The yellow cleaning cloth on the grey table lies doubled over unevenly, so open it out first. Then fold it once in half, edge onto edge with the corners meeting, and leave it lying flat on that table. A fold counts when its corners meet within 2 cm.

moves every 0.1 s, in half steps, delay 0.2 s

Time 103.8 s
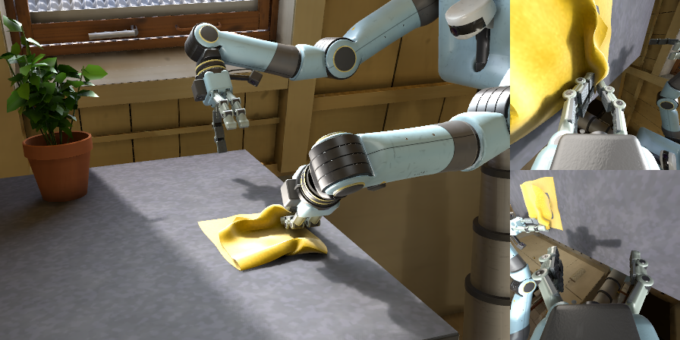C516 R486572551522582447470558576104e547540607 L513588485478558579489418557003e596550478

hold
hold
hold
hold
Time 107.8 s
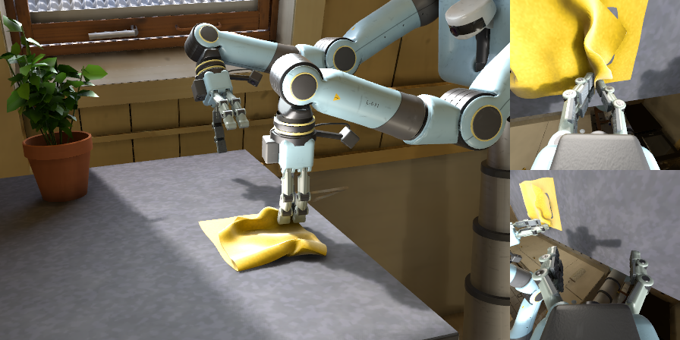C516 R486572551522582447470558576104e547539607 L512588485496600508483491598003e588555502

L500500500494500498500
hold
hold
hold
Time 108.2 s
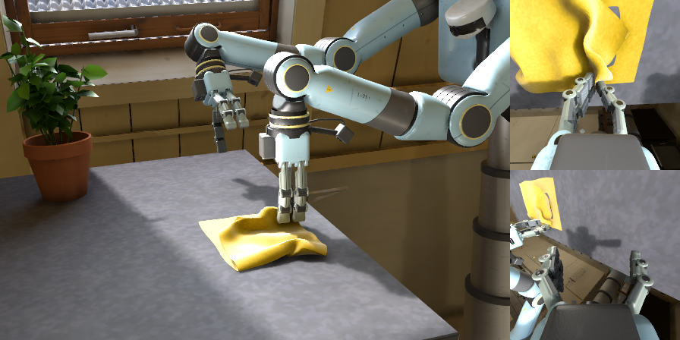C516 R486572551522582447470558576104e547540607 L512588485498600500484500599003e587555504

L501498503
hold
hold
L500502500
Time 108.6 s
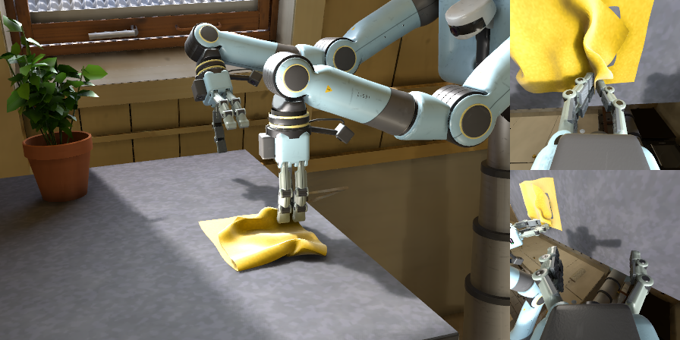C516 R486572551522582447470558576104e547540607 L512588486498600500484500599003e587555504

L500508500
L502510501
L502510501
L502510501
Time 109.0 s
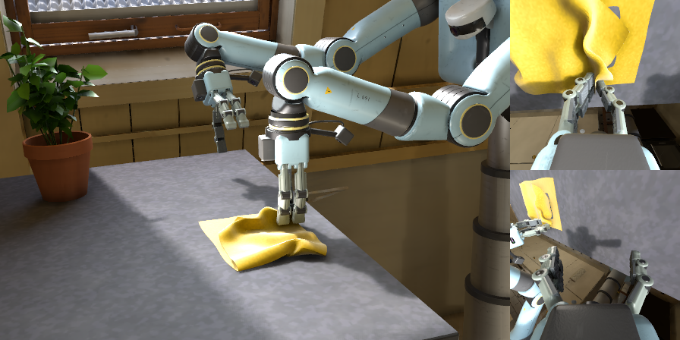C516 R486572551522582447470558576104e547540607 L512590486498600500484500599003e587555504

L502498501
hold
L500500500
L500500500
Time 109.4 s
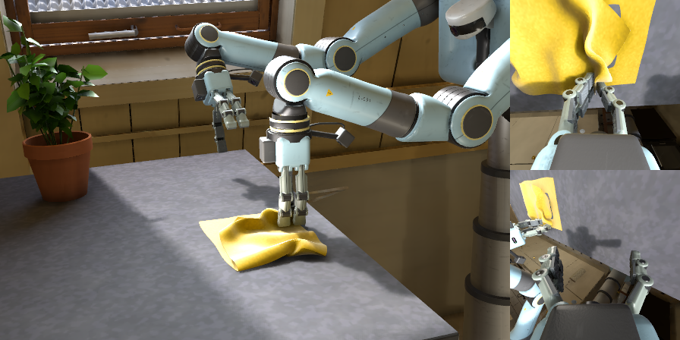C516 R486572551522582447470558576104e547540607 L512590486498600500484500599003e587555504

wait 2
L500500500500500500510
L500502500498500499503
L500504500496500499508
L501502503
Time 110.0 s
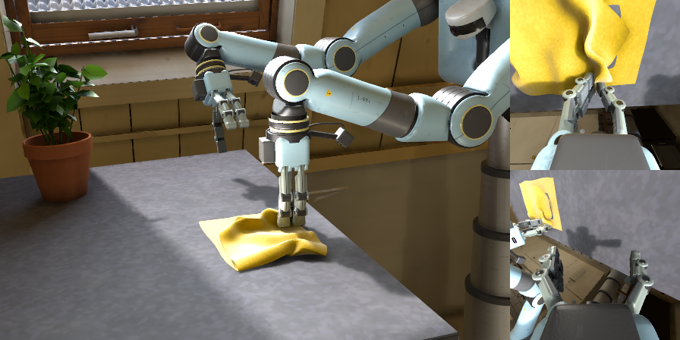C516 R486572551522582447470558576104e547540607 L512590486498600500484500599008e587555505

L501504504499500502518
L500506506
L499504510500500500527
L499506510
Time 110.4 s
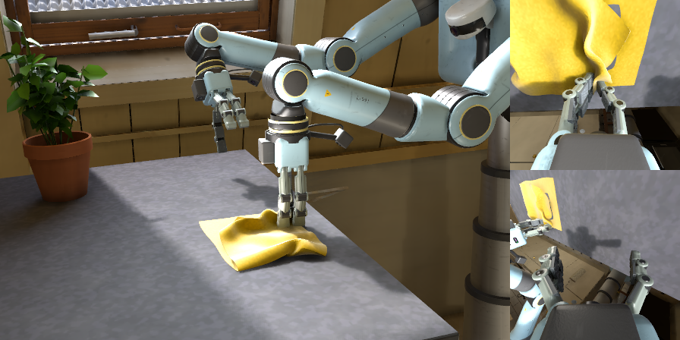C516 R486572551522582447470558576104e547539607 L512591486498600498484501599004e587555505

L499506510501500498517
L500504513
L500506513502500501511
L500506513
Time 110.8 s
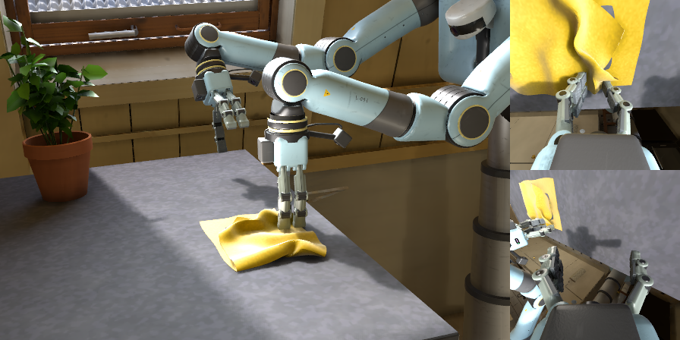C516 R486572551522582447470558576104e547540607 L511591488498600499484501599038e587555507

L499506510
L499506508
L500506506
L501506504
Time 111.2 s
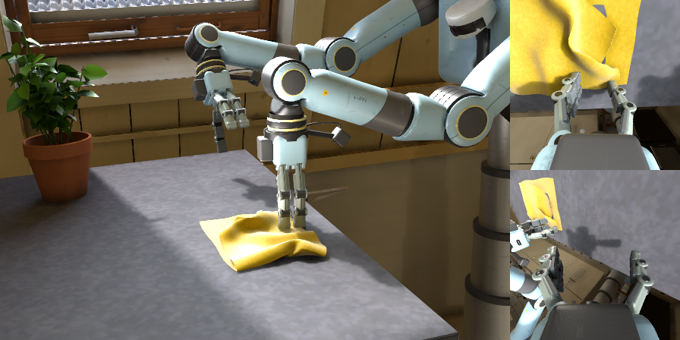C516 R486572551522582447470558576104e547539607 L511591490498600499484501599048e587555508

hold
hold
L499486502
L501472503
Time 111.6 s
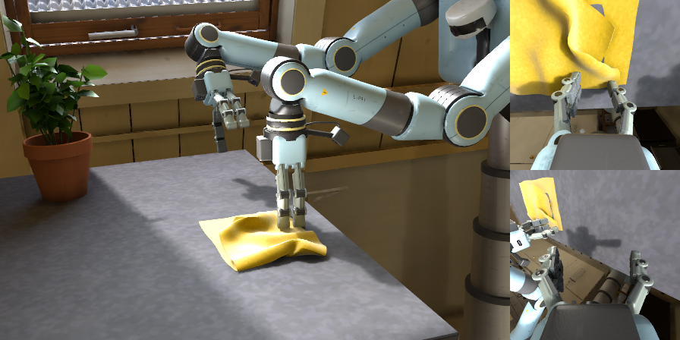C516 R486572551522582447470558576104e547540607 L511591491498600499484501599049e587555509

L497464501500492500500
L496468499500482500500
L492478497500472500500
L491490497502466501500
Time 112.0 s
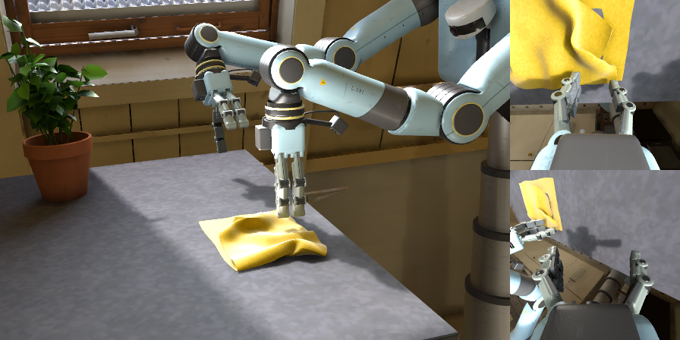C516 R486572551522582447470558576104e547539607 L510585491498600499478501597050e585553508

L488496498502464501500
L490496499500464500497
L490494499500464500500
L491496497500464500500
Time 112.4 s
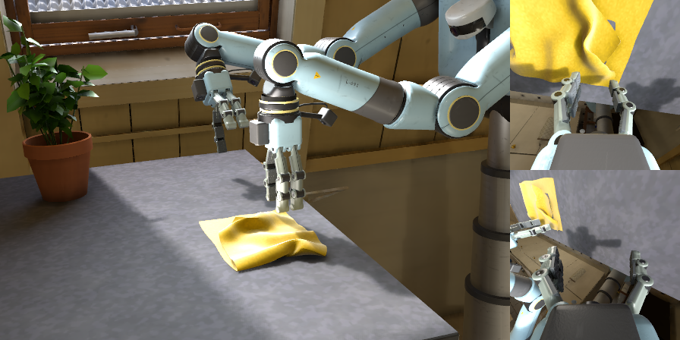C516 R486572551522582447470558576104e547540607 L508583491499600499453500588047e583550508

L489496496500464500500
L489496496499464502500
L490494499499464502500
L490496499502464501500
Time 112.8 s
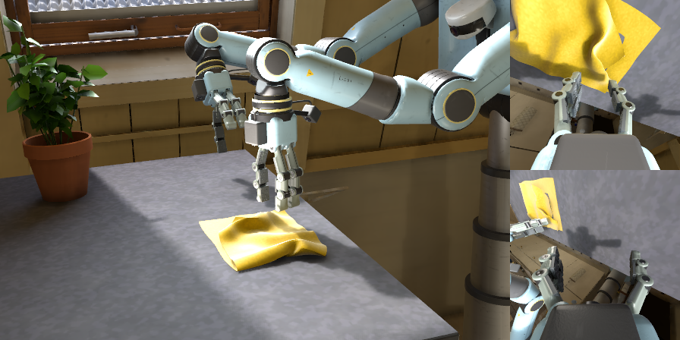C516 R486572551522582447470558576104e547540607 L506583490499600499434500575047e581548507

L488494498502464501500
L491496497500464500497
L491496497500464500500
L490494499499464502500
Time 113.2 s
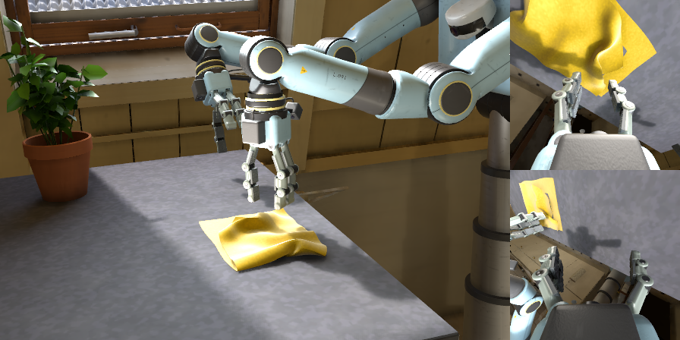C516 R486572551522582447470558576104e547540607 L503582489500600499414500552046e579544506

L491496497499464502500
L490496499500468500500
L492496497500474500500
L496496499500480500500
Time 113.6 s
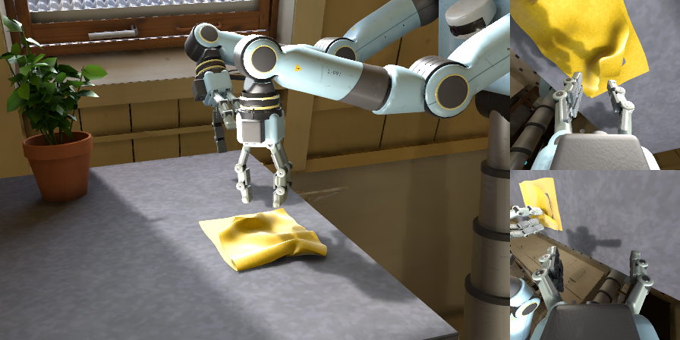C516 R486572551522582447470558576104e547540607 L501581489500600498404500528044e577541506

L498498499
hold
hold
hold
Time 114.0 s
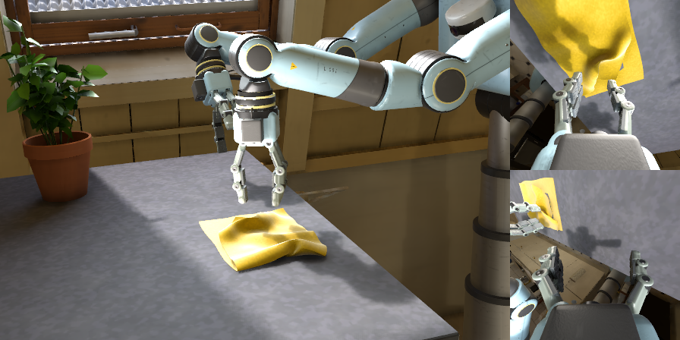C516 R486572551522582447470558576104e547540607 L500581489500600498402501519044e576539505

L501516498499500502504
L500532494499502502506
L500534494500504500500
L499524496
L501512498
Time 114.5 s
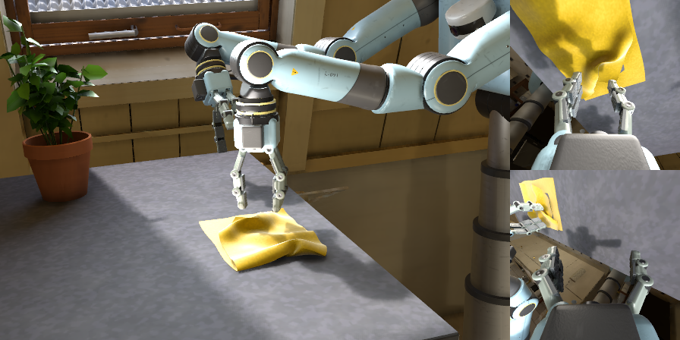C516 R486572551522582447470558576104e547540607 L500585488499600498402500520050e577541505

hold
hold
hold
L500504500
L500508500
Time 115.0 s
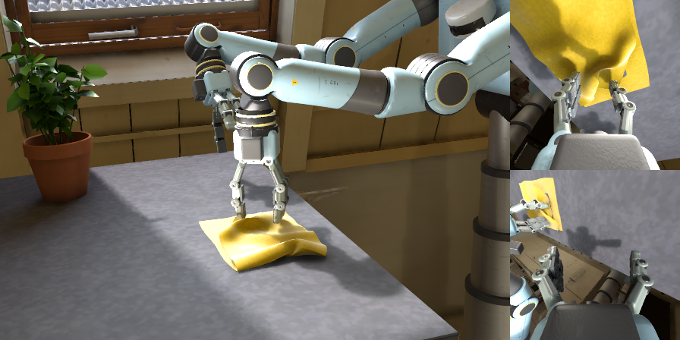C516 R486572551522582447470558576104e547540607 L499588488500600498402500521050e577541505

L500510500
L502510501
L502510501
L502510501
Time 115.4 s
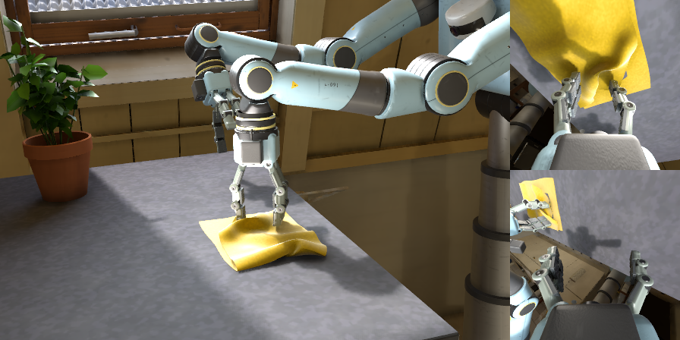C516 R486572551522582447470558576104e547540607 L499590488500600498402500521050e577541505

L500498500
hold
L500500500
hold
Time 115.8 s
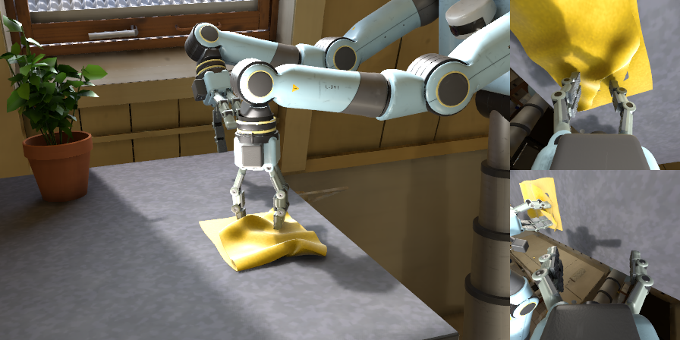C516 R486572551522582447470558576104e547540607 L499590488500600498402500521050e577541505

hold
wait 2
L502502501
L502504501500500500509
L500504500
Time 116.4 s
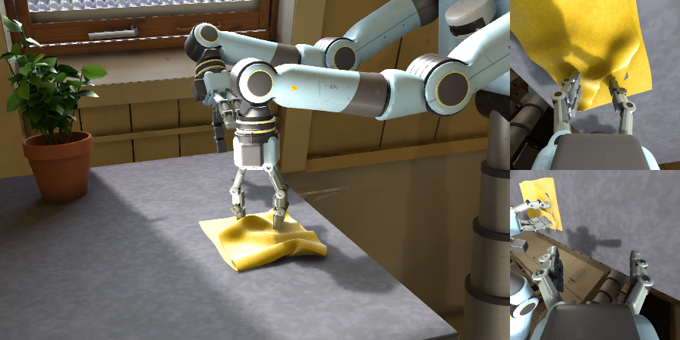C516 R486572551522582447470558576104e547539607 L499590488500600498402500521050e577541505

L496504501499500502518
L493504502
L493504502500500500510
L491506501
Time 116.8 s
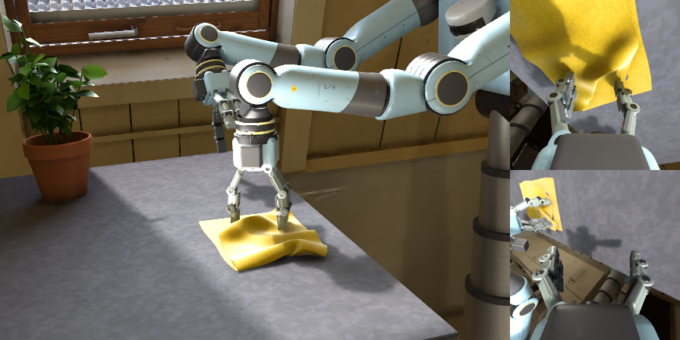C516 R486572551522582447470558576104e547540607 L499591488499600498402500521068e577540505

L489504503500500500512
L489504503
L489506503499500502513
L491504501
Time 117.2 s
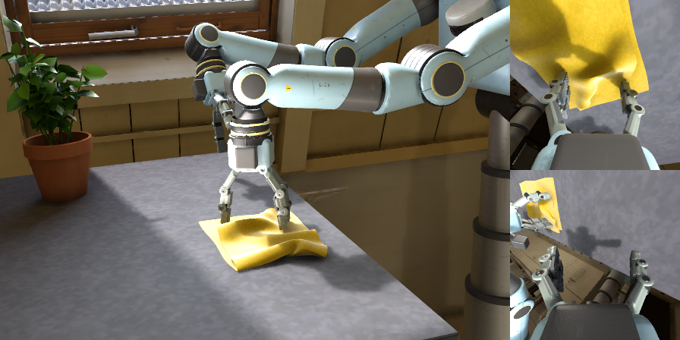C516 R486572551522582447470558576104e547540607 L496591488500600498402500521086e575536505

L491504501499500502512
L489504503
L489504503
L491504503
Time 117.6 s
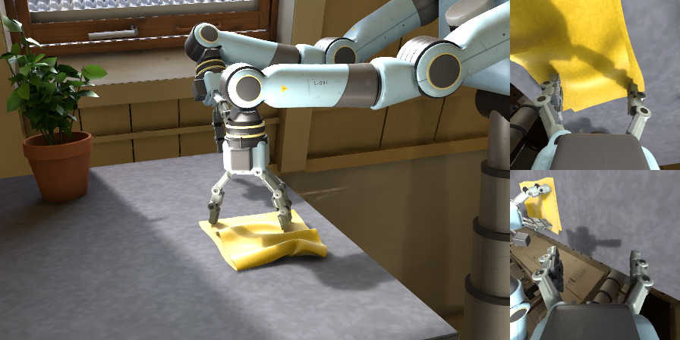C516 R486572551522582447470558576104e547540607 L494592489499600498402500521104e573532505

L493504502
hold
hold
L500498500500500500500
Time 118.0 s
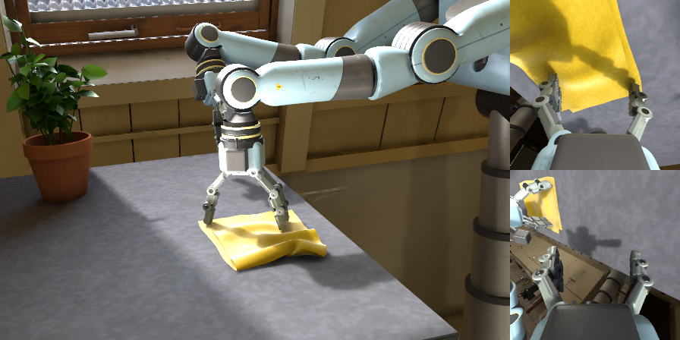C516 R486572551522582447470558576104e547540607 L493593489500600498402500521104e571527504

L500486500
L498474499501502503494
L506468494501510504496
L515470486497520503491
